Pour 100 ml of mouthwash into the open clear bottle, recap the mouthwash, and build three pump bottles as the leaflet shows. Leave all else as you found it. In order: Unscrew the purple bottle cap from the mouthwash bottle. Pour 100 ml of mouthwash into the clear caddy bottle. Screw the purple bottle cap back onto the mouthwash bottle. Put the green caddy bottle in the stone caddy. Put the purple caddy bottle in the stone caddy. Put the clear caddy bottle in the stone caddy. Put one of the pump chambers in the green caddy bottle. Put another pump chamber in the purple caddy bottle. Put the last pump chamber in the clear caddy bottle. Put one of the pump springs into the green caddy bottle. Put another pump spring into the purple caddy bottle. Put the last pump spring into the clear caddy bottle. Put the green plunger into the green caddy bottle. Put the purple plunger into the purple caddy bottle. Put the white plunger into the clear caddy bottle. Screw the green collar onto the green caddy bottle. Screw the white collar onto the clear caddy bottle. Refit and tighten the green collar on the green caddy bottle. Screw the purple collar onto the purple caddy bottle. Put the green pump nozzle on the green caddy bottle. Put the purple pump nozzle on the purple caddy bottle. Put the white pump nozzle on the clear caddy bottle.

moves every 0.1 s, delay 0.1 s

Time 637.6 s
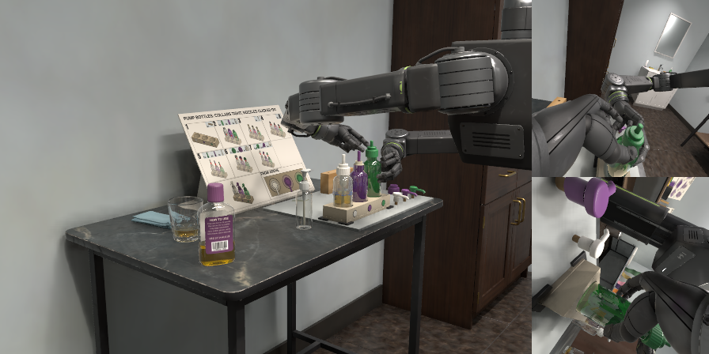C512 R572573616417531454548500412042t512511604i520565605m508565605r491536548l482535544e666549633 L565554618575553460453500412028t513488605i513433606m505464563r492466556l483467550e529519543

Rt505544483i498475493m497478492
Rt504537488i497479495m497481494r500501499
Rt503529493i496484497m499485496l500501499
Rt502520497i497488498m499490498r500501499
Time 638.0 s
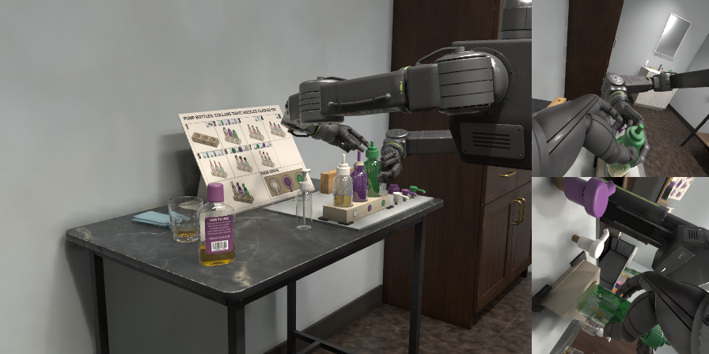C512 R572573616417531454548500412043t512510605i521565606m506565605r491536547l481535543e666549633 L565554618575553460453500412028t513488605i513433606m505464563r492466556l483467550e529519543

Rt502515498i498491498m499492498
Rt501511499i499493499m499494499
Rt501511499m499495499
Rt501518498i500491499m500493498r500499501l501499501
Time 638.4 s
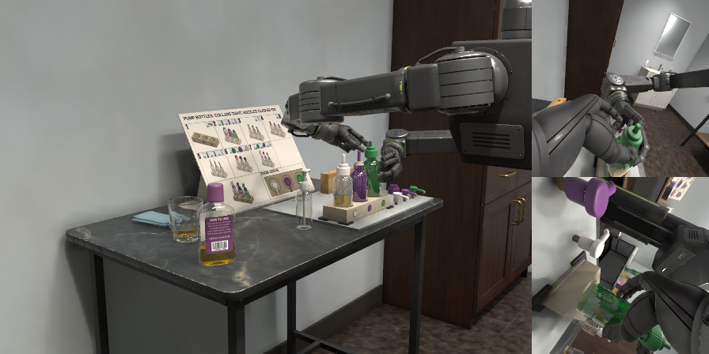C512 R572573616417531454548500412044t513508605i519565605m505565606r491537546l481536542e666549633 L565554618575553460453500412028t513488605i513433606m505464563r492466556l483467550e529519543

Rt502532493i499484497m500486496r500499502l501499502
Rt505548481i498475493m499477491
Rt506555473i497470490m498473488
Rt506552475i497471490m498474489r500500499l500500499
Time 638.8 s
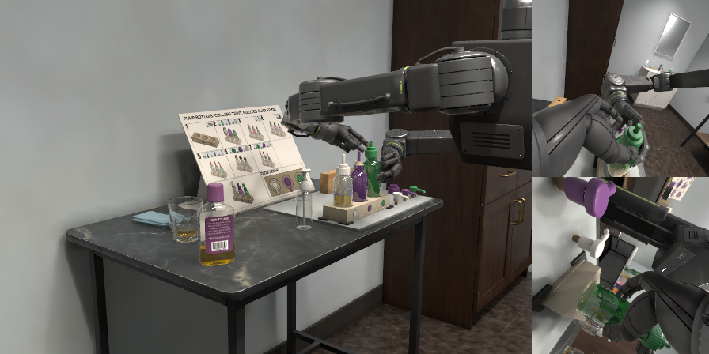C512 R572573616417531454548500412042t513510605i519565605m504565605r491536548l482535544e666549633 L565554618575553460453500412028t513488605i513433606m505464563r492466556l483467550e529519543

Rt505548480i498473492m500476491
Rt504544483i499476493m503478492r500501499
Rt503537488i500480495m502482494r500501499l500501499
Rt501528493i500484497m501487496r500501499
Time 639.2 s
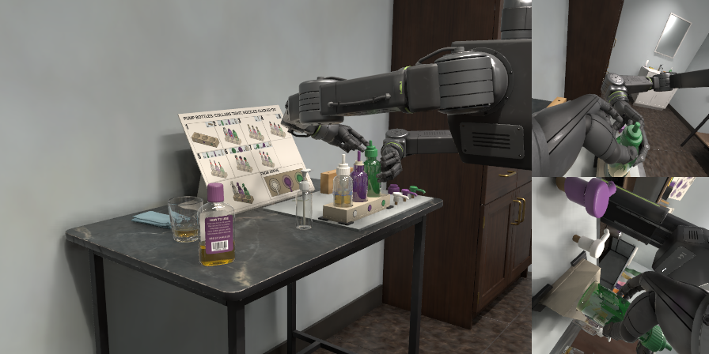C512 R572573616417531454548500412042t513510605i519565605m506565605r492536547l482535543e666549633 L565554618575553460453500412028t513488605i513433606m505464563r492466556l483467550e529519543

Rt500519497i500489498m500491498
Rt499514498i500492499m500494499
Rt499511499i499493499m499495499
Rt499510499i499495499m500496499
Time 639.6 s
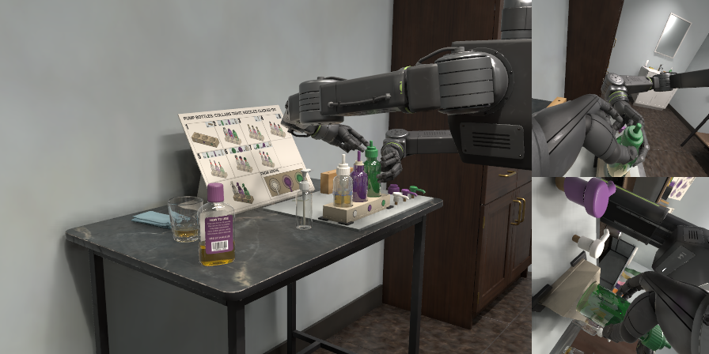C512 R572573616417531454548500412044t512508604i520565605m506565606r492537547l481536542e666549633 L565554618575553460453500412028t513488605i513433606m505464563r492466556l483467550e529519543

Rt500517498i499492499m500493499r500499501l501499501
Rt502530493i499485497m500487496r500499502l501499502
Rt504546483i498476493m499478492
Rt506555473i497470490m498472488
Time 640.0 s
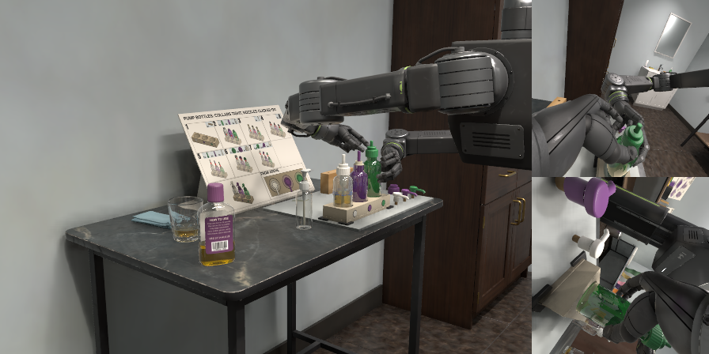C512 R572573616417531454548500412043t512510604i520565605m506565605r492536548l482535544e666549633 L565554618575553460453500412028t513488605i513433606m505464563r492466556l483467550e529519543

Rt506552475i497471490m498473489r500500499l500500499
Rt506547480i498473492m499476490
Rt505541485i500477494m500479492r500501498
Rt504533491i500481496m499483495l500501499
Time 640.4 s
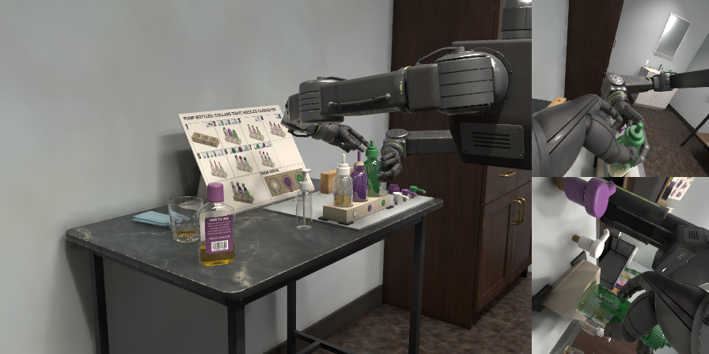C512 R572573616417531454548500412042t511511604i519565605m506565605r492536547l482535543e666549633 L565554618575553460453500412028t513488605i513433606m505464563r492466556l483467550e529519543

Rt503525495i499486498m499487497
Rt502517498i499490499m500491498
Rt501513499i499492499m500493499
Rt500511499i500493499m500495499
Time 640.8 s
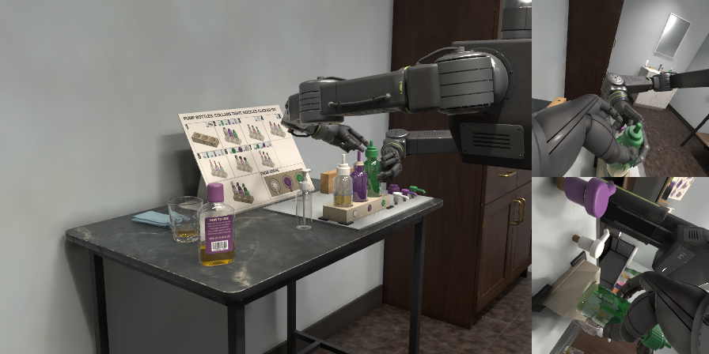C512 R572573616417531454548500412044t512509605i519565606m506565606r492537547l482536542e666549633 L565554618575553460453500412028t513488605i513433606m505464563r492466556l483467550e529519543

Rr500500501
Rt501520497i500490498m500491498r500499501l501499501
Rt502535491i499483496m499484495r500499502l501499502
Rt505549480i498474492m499476491
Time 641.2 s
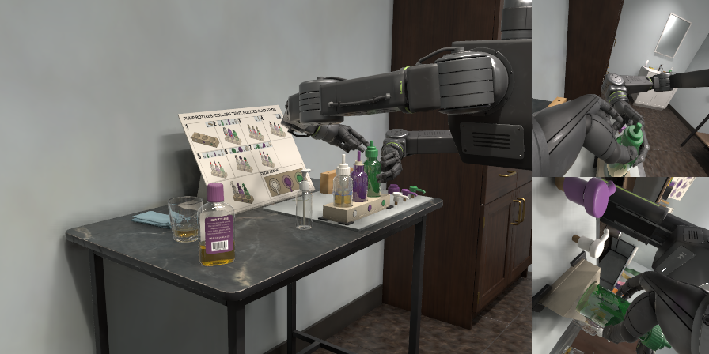C512 R572573616417531454548500412043t512509604i520565605m506565606r492536548l482535543e666549633 L565554618575553460453500412028t513488605i513433606m505464563r492466556l483467550e529519543

Rt506552476i497472491m498474489r499500500l500501500
Rt506549479i497473492m498475490l500500499
Rt505544484i497476494m498478492r500501499l500500499
Rt503536489i498480495m500482494r500501499l500500499
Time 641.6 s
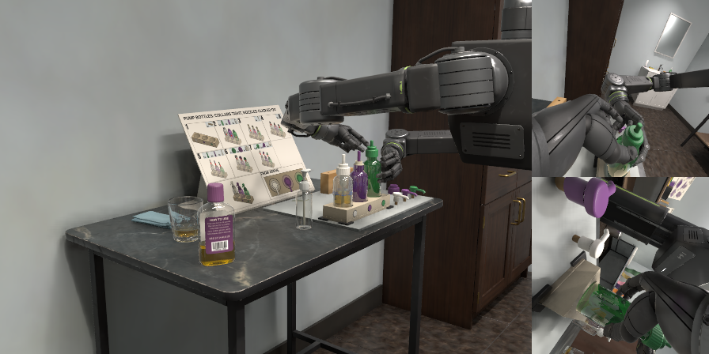C512 R572573616417531454548500412042t512510605i520565606m505565606r491536548l482535543e666549633 L565554618575553460453500412028t513488605i513433606m505464563r492466556l483467550e529519543

Rt502528494i498484497m501486496r500501498
Rt502519497i498489498m501490498
Rt501515498i499491498m500493498r500500499
Rt501512499i499493499m499494499
